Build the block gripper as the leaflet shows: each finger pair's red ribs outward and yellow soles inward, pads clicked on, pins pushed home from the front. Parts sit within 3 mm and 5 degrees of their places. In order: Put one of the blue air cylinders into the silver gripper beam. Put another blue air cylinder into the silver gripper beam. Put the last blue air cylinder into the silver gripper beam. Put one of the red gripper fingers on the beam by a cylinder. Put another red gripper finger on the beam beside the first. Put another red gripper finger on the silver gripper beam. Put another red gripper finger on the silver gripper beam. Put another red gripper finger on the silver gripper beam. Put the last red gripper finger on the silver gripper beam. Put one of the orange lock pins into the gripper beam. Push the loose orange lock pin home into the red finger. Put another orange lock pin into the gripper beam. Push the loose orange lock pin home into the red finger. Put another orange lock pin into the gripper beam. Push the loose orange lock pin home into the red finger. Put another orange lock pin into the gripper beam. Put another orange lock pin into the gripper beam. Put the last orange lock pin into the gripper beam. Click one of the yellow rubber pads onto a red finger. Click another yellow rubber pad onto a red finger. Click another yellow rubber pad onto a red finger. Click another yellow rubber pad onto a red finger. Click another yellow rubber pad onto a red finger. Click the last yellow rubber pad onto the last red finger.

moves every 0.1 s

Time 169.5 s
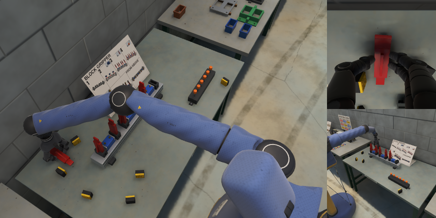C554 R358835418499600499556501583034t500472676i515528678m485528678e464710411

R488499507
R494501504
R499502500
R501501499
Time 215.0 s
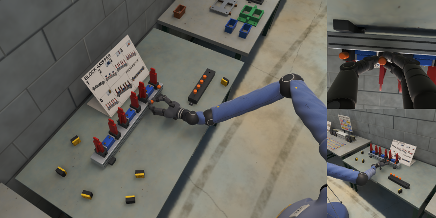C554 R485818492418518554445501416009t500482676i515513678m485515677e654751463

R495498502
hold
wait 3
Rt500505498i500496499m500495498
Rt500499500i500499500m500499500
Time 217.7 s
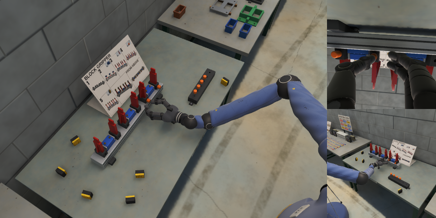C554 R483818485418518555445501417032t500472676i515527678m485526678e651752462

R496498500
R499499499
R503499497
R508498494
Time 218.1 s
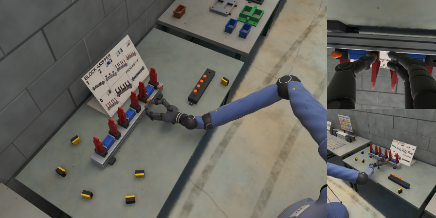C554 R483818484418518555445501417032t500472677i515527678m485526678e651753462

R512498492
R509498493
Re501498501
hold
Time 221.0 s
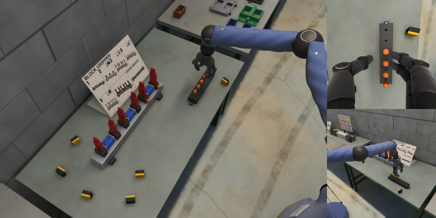C554 R562806540506597522583508445045t500466677i515533678m485533678e647690467

R509513507498495493500
hold
hold
hold
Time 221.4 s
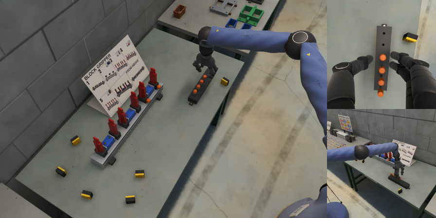C554 R565810542510597521586502449045t500466677i515533678m485533678e642691467

hold
R500499499
hold
hold
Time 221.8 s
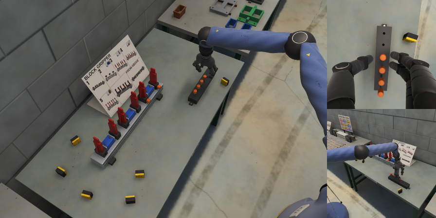C554 R564810542511597521586501449045t500466677i515533678m485533678e642692467

hold
R500504498t500506500i500494500m500495500
R500511498
R499517499t500506500i500494500m500495500
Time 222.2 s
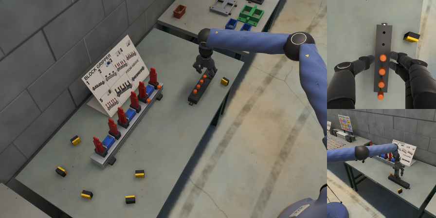C554 R564814542511597521586501449035t500471677i515528678m485529678e641693467

R500519499t500506500i500494500m500495500
R500514498t500506500i500494500m500495500
R500507498t500506500i500494500m500495500
R500502498t500506500i500494500m500495500
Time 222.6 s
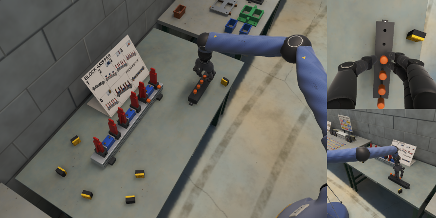C554 R564820543511597521586501449022t500478677i515522679m485524678e640697467

Rt500505500i500494500m500495500
Rt500505500i500494500m500495500
Rt500505500i500494500m500495500
Rt500506500i500494500m500495500
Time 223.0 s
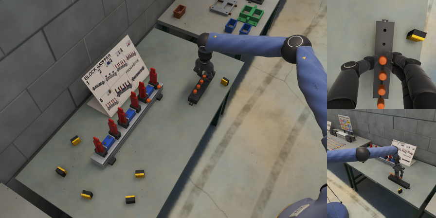C554 R564820543511597521586501449012t500483677i515516679m485519678e640697467

Rt500503499i500497499m500499500
Rt500507497i500494497m500495498
Rt500511494i500491495m500491496
Rt500512494i500490495m500490496
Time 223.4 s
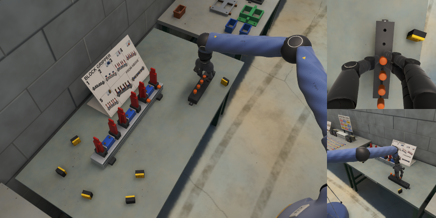C554 R564820543511597521586501449009t500484676i515514678m485518678e640697467

R500492498t500513494i500490496m500489496
R500486498t500512495i500491497
R500481499
R500477499
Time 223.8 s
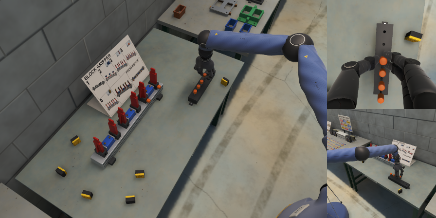C554 R564814542511597521586502449009t500485676i515513678m485518678e641695467

R500466499
R500456498
R498451495501501501500
R494452491502504503500e506479497
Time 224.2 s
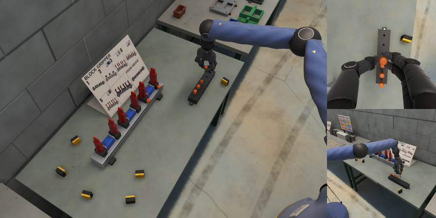C554 R564796542509597522585504448008t500485676i515513678m485518678e645686467

R485466481504510509500e518487499
R474482469506515517500e532499502
R468493462507518522500e539510503
R465497459506520525500
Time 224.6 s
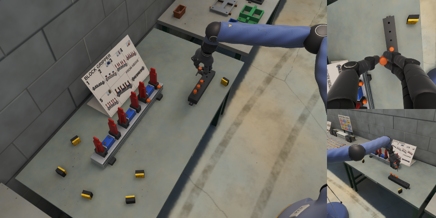C554 R551789529490594532566530432008t500485676i515513678m485518678e658683467

R463500456504520526500
R462500456503519527500
R462501456501519529500e526526502
R463501456499518530500e521527502
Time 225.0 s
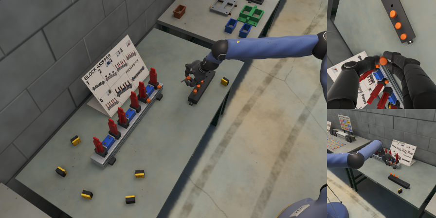C554 R534789511464583543526553419008t500485676i515513678m485518678e669692467

R463501456498516530500e518529501
R463501457496515531500e516532500
R463502457494513532500e512534502
R463503457494512532500e507536501
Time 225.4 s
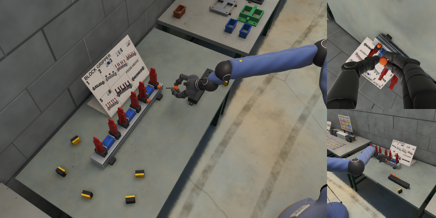C554 R517789493441564549483550415008t500485676i515513678m485518678e674703468

R465508459493510530500
R467514462492507528500
R470521466492506526500e494546498
R474527470493504524500e489545497
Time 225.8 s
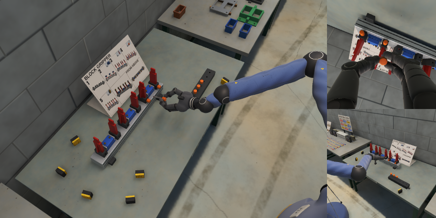C554 R502795478426544551456527414008t500485676i515513678m485518678e671720468

R476530472493503523500
R477535473493503522500
R477541474494502520500
R480540482496501516500e471548489
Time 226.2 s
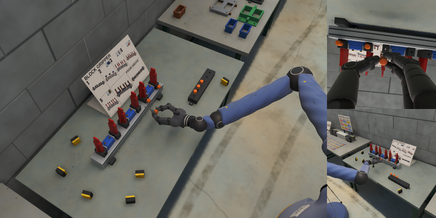C554 R491811467418527550449504414008t500485676i515513678m485518678e661742465

R487530493
R493517499500500503500
R498507500
hold
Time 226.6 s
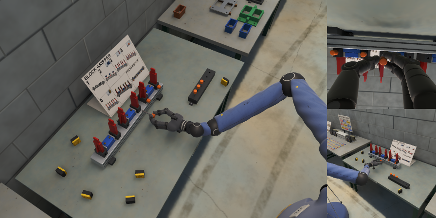C554 R488818467417524551448500415008t500485676i515513678m485518678e655749463

Rm500488496
hold
hold
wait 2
R498499499501500501500
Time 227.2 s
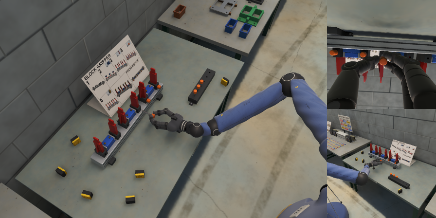C554 R488818467417523550448501414008t500485676i515513678m485518678e655750463

R497499500501499502500
R495500502502499504500
R495501502502499504500
R495501501502499503500
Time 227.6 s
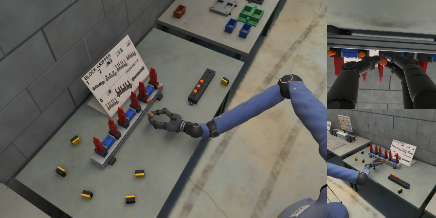C554 R486819468415519550449500414008t500485676i515513678m485518678e653752462

R495499502
R495499501i500493498m500488495
R495498501
R497498500
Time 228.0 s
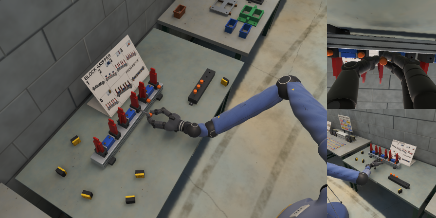C554 R484819470415517550450501413008t500485676i515513678m485518678e651753462

hold
hold
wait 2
R495498502
R490498505e491498500
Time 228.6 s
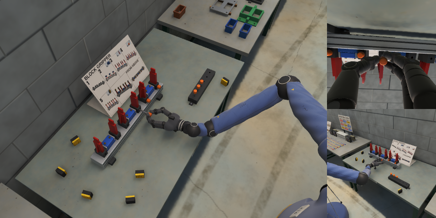C554 R483819470415517550450501414008t500485676i515513678m485518678e650753462

R485498507e487497500
R481499509e486499499
R483499508e488499499
R489497506e492500499
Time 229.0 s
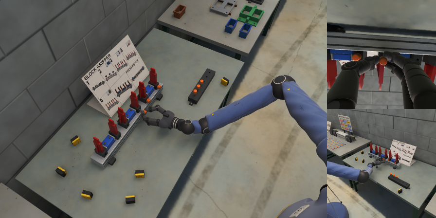C554 R476819475415517549450500413008t500485676i515513678m485518678e644752462

R495498502
hold
R500498499
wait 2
Rt500508497i500494498m500490496
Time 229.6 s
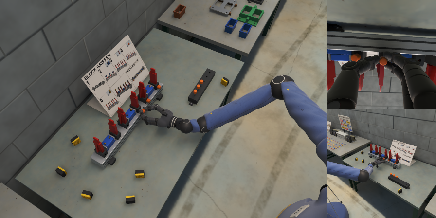C554 R474819476415517549450501413008t500485676i515513678m485518678e643752462

Rt500503499i500498499m500497499
Rt500499500i500501500m500501500
Rt500498500i500502500m500502500
Rt500497500i500504500m500503500
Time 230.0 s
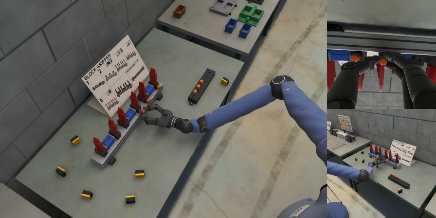C554 R474819476415517550450501414012t500483676i515515678m485520678e643752462

Rt500496500i500505500m500504500
Rt500490500i500513500m500510500
Ri500511500m500507500
Ri500507500m500503500
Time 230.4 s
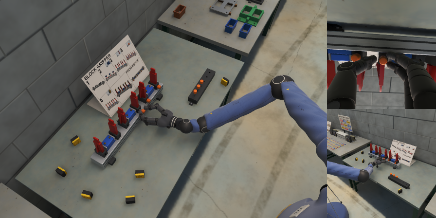C554 R474819476415517550450501414029t500474676i515525678m485528678e643752462

Rm500499500
R501498498
R507498495
R512498492
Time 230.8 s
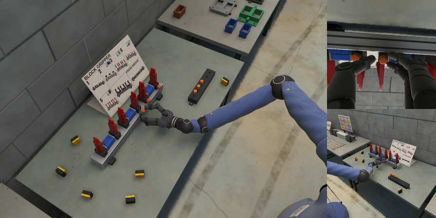C554 R475818475415517550450501414032t500472676i515527678m485527678e645752462

R513499488
R510498485
R500498481e496502499
R491498478
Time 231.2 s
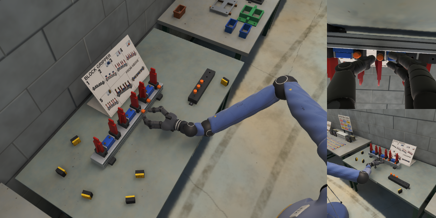C554 R479818469415517549450500413032t500472676i515527678m485527678e646753462

R487498486
R489498497
R490498503
R490498504
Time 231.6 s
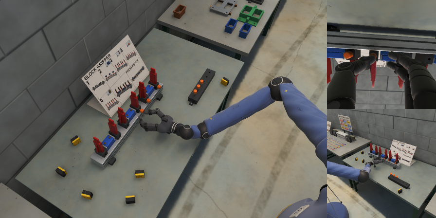C554 R474818467415517550450501414032t500472676i515527678m485527678e642754461

R492498503
R495498502
R498498500t500499501
R502498497
